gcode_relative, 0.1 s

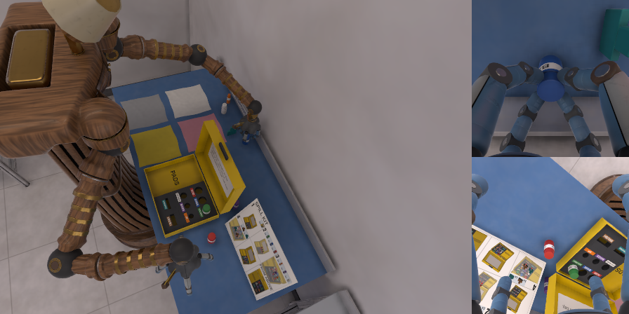R 268 -658 1139, 0 0 -100, 0 100 0, 195, tips 0 -110 179, 109 0 179, 0 109 179, -109 0 179. L 766 68 903, 0 0 -100, -82 58 0, 32, tips 0 27 178, 26 0 178, 0 -24 178, -25 0 179. Base. Camera 289 -859 2392, 21 46 -86, 97 -24 11

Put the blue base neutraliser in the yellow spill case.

T2 G91 G1 X-0.2 Y0.0 Z9.6 A0.0 B0.0 C0.0 S17.0
